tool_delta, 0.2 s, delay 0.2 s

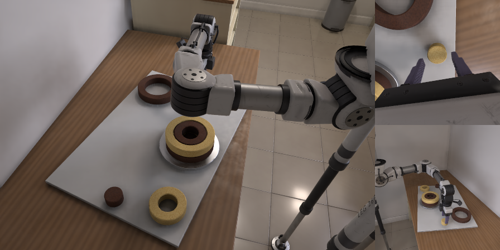R 67 668 865, 0 100 -1, 33 0 94, 62. Base. Camera 732, 2 72 70, 100 -3 0

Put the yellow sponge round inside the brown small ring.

R500501502500500500500 B500500500
